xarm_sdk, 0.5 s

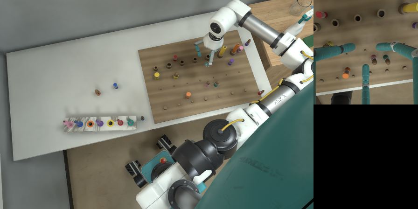R 347 -506 172, 0 0 -100, -91 -40 0, 47, tips 0 -30 199, 26 15 199, -26 15 199. Base. Camera 91 1 1212, 20 -16 -97, -62 -79 0
arm.set_servo_cartesian([346.9, -505.8, 171.9, 179.8, 0.3, -66.2])
arm.set_gripper_position(227)
arm.move_thumb(0.0, -30.1, 199.0)
arm.move_index(25.5, 15.0, 199.1)
arm.move_middle(-25.6, 14.8, 199.2)
base.move(0.0, 0.0, 0.0)

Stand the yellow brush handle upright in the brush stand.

arm.set_servo_cartesian([348.3, -631.6, 164.6, 179.9, 0.0, -66.2])
arm.set_gripper_position(226)
arm.move_index(25.1, 14.6, 199.0)
arm.move_middle(-25.7, 14.9, 199.1)
base.move(0.1, -0.1, 0.0)
